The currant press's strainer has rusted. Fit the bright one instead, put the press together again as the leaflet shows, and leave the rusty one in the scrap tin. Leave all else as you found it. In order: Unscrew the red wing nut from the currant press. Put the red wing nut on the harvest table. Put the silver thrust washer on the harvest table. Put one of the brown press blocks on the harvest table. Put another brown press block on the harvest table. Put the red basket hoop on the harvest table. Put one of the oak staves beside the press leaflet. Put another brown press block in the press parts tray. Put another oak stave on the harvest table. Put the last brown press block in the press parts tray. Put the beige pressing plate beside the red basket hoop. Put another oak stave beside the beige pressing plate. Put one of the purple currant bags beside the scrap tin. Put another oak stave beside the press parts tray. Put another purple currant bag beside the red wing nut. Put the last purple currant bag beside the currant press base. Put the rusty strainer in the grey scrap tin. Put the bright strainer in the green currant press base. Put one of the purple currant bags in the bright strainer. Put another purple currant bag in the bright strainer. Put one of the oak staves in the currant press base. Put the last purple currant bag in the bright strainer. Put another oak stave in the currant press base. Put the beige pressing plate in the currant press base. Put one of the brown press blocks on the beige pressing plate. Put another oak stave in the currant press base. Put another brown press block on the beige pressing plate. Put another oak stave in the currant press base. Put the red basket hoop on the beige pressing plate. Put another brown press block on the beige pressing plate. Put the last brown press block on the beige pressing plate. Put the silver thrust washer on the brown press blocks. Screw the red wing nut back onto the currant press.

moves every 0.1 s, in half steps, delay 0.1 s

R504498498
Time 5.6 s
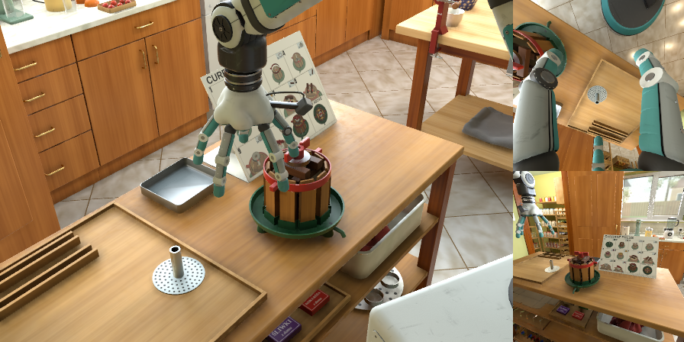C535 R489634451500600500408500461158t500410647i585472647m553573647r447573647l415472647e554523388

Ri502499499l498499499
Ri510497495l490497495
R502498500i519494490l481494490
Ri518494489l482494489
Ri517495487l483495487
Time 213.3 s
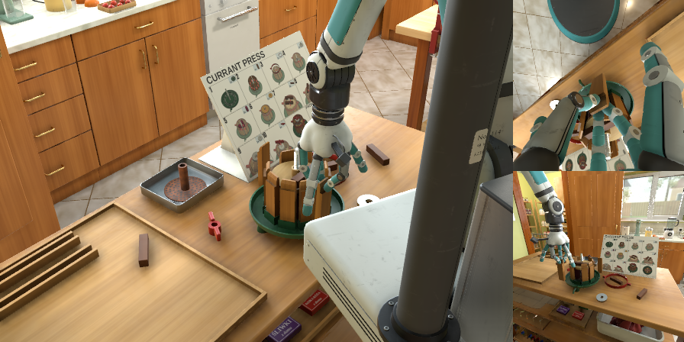C535 R531666483499600500424499565005t500490646i591470644m506509647r494508647l404469642e555519432

R522502555500492498500
R497504536
R479506527
R473508525
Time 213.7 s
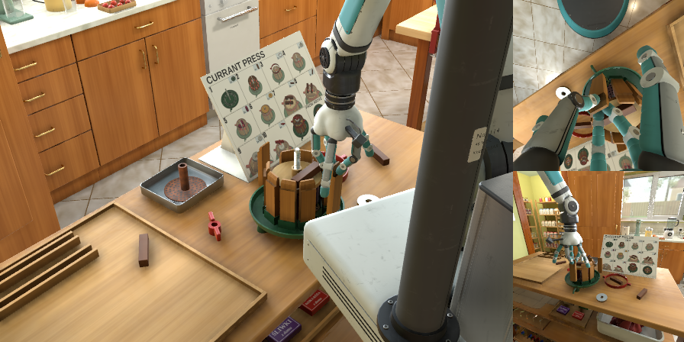C535 R534666493499600499421500562005t500490646i589471645m506509647r494508647l406470644e555522437

R480506517502500500500
hold
hold
hold
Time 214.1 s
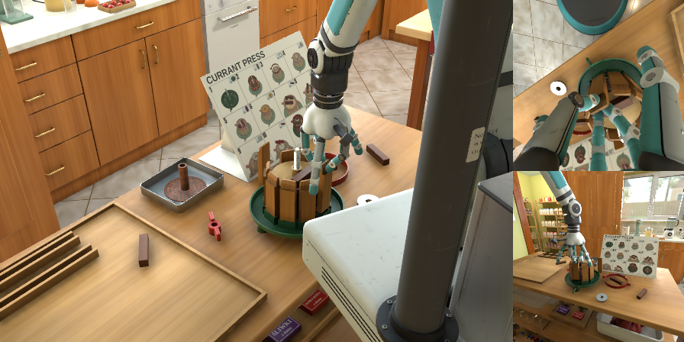C535 R530668497500600500422500562005t500490646i589471645m506509647r494508647l407470644e553524440

hold
R500502502502500500500
R496504504504498500500
R494504504504498500500
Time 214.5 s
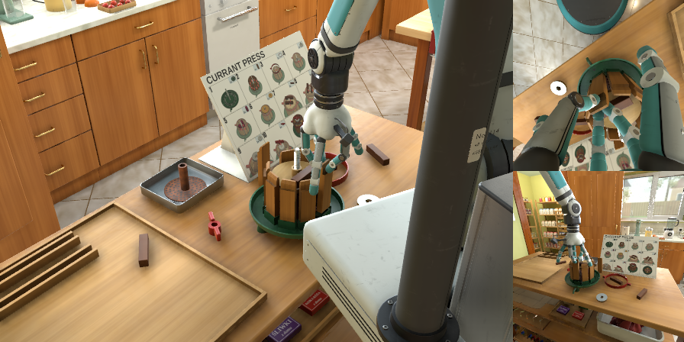C535 R529668498500600501421499562005t500490646i589471645m506509647r494508647l407470644e552524440

R498504502
R502506502
R502508500
R502510500m492487491r508484489l499500499
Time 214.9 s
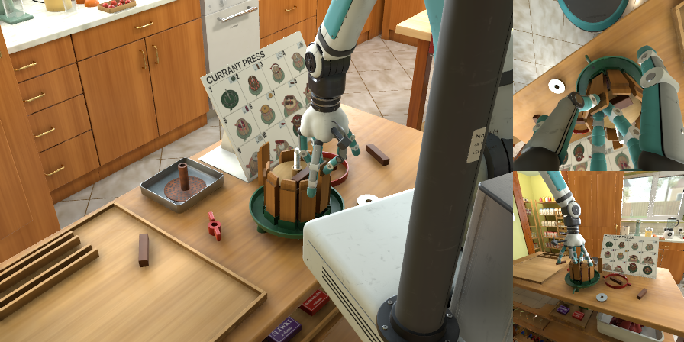C535 R529669498500600502421499561005t500490646i589471645m506509647r494508647l407470644e551525441

R504510498
R504510498l500500499
R502510498l502501501
R502510500l504501502
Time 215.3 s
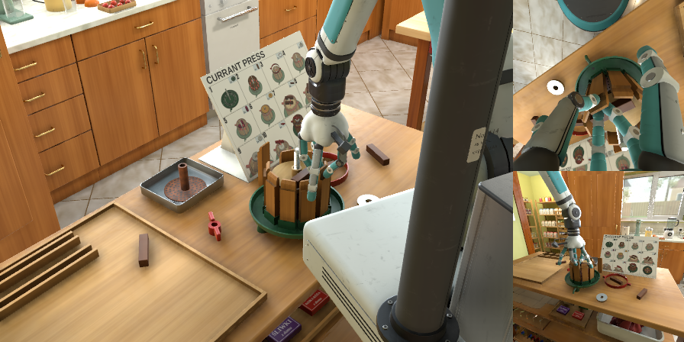C535 R529672498500600502421499561005t500490647i589471645m506508647r494508647l407470643e551526443

R502508500
R502508500
R502510498
R502510498
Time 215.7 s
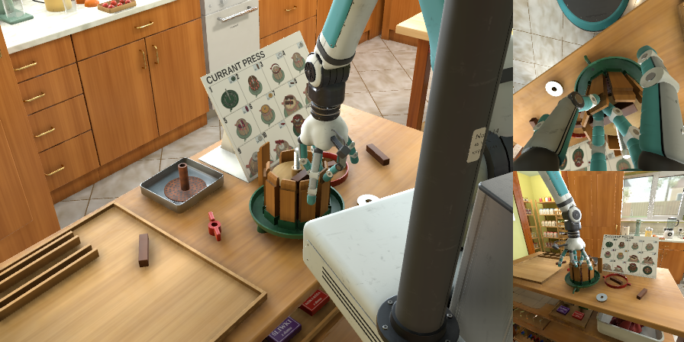C535 R529674498500600502421499561005t500490647i589471645m506508647r494508647l410471645e550527444

R502508498
R502504500
R502498498
hold
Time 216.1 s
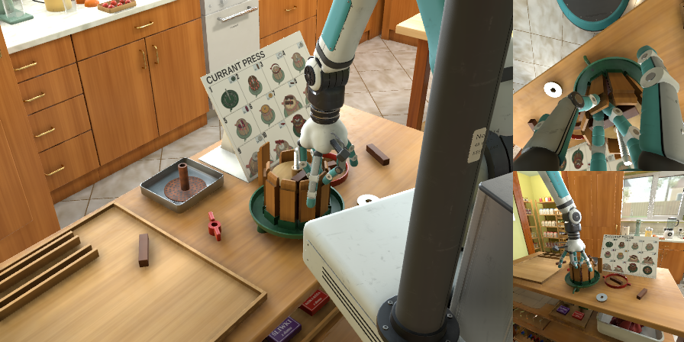C535 R529676498500600502421499561005t500490647i589471645m506508647r494508647l410471645e550528446

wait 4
R502498500t500511494m495492494r505489493
Rt500503499m499498499r501497499
R502496500t500499500m500501500r500501500
hold
R504496498t500500499m500500499r500500499
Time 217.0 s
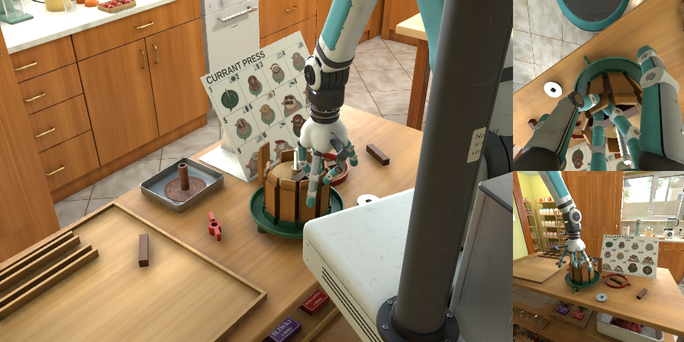C535 R528676498500600502421499561007t500488647i589471645m507510647r493509648l410471645e550528445

R504492498t500500499m501500499r499500499
R502474498t500497499m502503499r498502499
R500454498t500492499i510497495m504505500r496506499l490497495
R494438494500506500500t500489500i513496492m505508500r494509500l487496492
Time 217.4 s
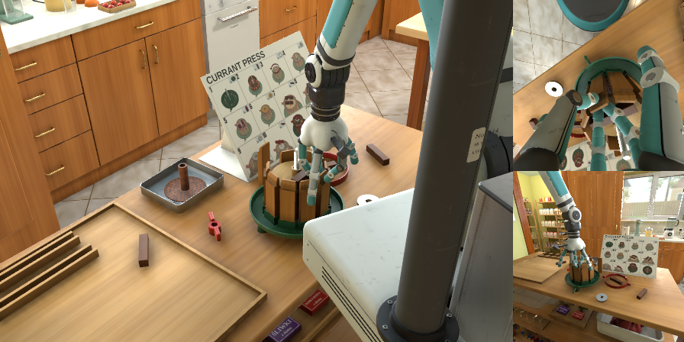C535 R528672498500600502421499561012t500486646i590471645m509511646r492511647l410471645e551525441

R486432486500514500500t500491500i516495489m505508500r494509500l484495489
R461446473500528500500i513495490l487496490
R439468460498544500500t500500501i510496492m501502500r499501500l490497492
R425488452498554500500t500498500i506498495m502503500r498502500l494498495
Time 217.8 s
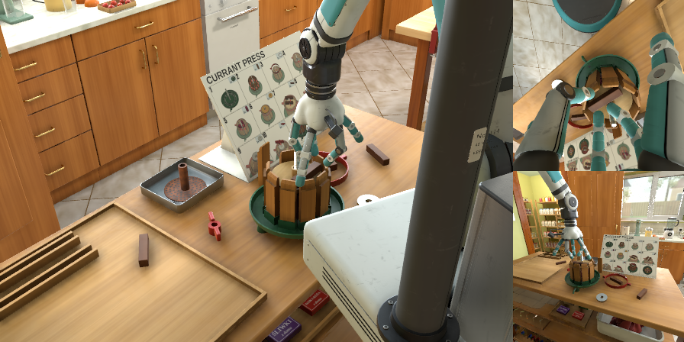C535 R524660495500600503429498570031t500476646i606466635m513519646r486519646l394466635e552520433

R421502452500558500500t500497500i503499497m503503500r498503500
R419512458498560502500i502500498l498499498
R417516465498562502500t500498500
R415522473500562502500
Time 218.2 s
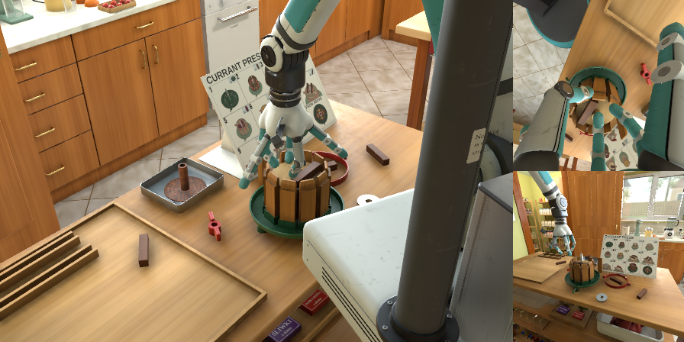C535 R506660485502600502465499594038t500473647i612464630m516522646r484522646l388464630e545521430

R415528481500560502500
R416536489498558502500
R416540495500558504500
R416542497500558504500
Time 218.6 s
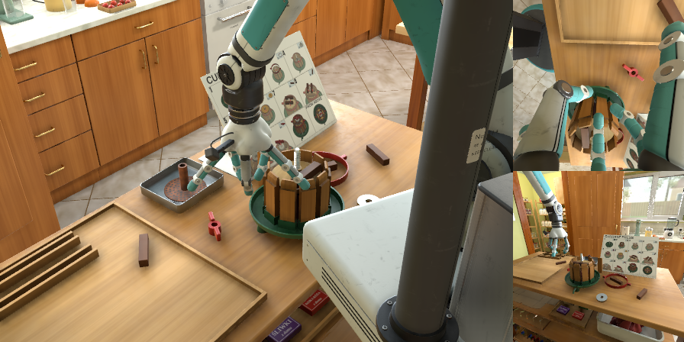C535 R487666481502600500511499599039t500472646i613464629m517522646r484522647l387463629e533527433

R416542499500558502500
R414544501500558502500
R414546501500558504500
R416546499502558504500
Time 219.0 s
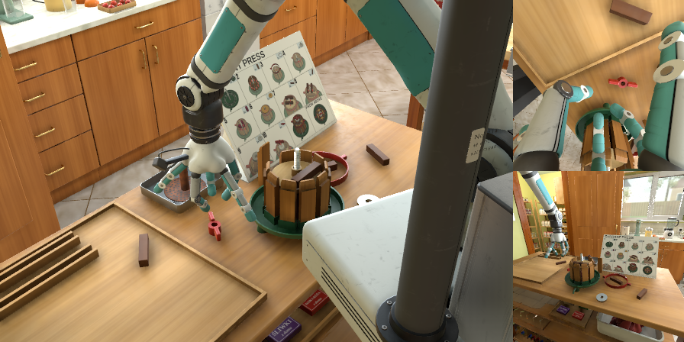C535 R464678480502600500558499582039t500472646i613464629m517522646r484522647l387463629e516541438

R416544499502556502500
R414544501500556502500
R416544501500556502500
R422542500502554502500
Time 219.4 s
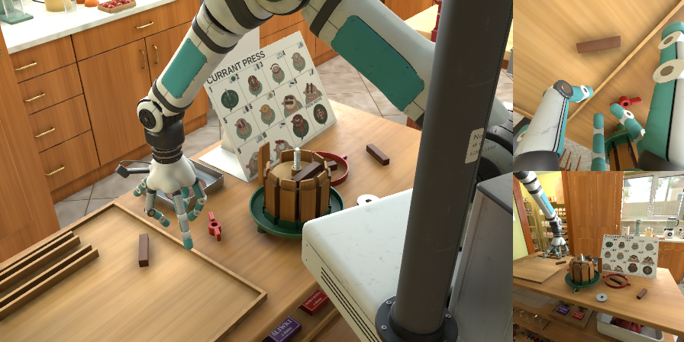C535 R445688480501600499587499549039t500472646i613464629m517522646r484522647l387463629e504557440

R430536500502548504500
R448524500502536504500
R468514499500522502500
R486506498500510502500
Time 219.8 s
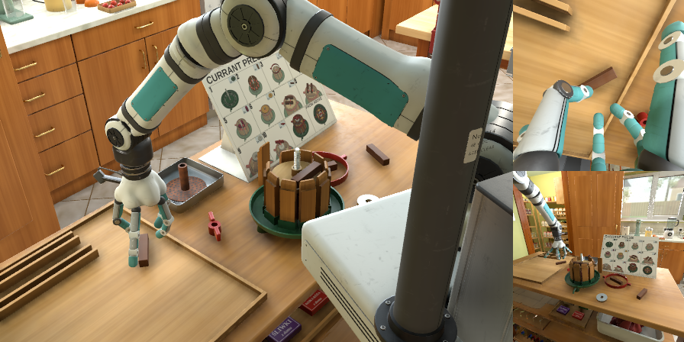C535 R431696480501600500598499519039t500472646i613464629m517522646r484522647l387463629e498568440

hold
hold
hold
R500520500500504500500
